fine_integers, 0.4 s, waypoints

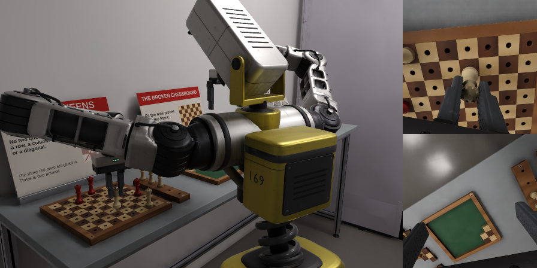R 387 -155 314, 0 0 -100, 0 100 0, 110. L 368 248 89, 0 0 -100, 0 100 0, 19. Base. Camera -553 506 488, 83 -50 -23, -51 -86 0
38746,-15487,31437,-6,-31415,-10,11000,36781,24788,8874,13,-31384,42,1931,0,0,0

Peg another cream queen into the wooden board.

38718,-15471,31445,-3,-31417,-2,11000,36732,24765,8138,23,-31398,51,41,-24,3,1
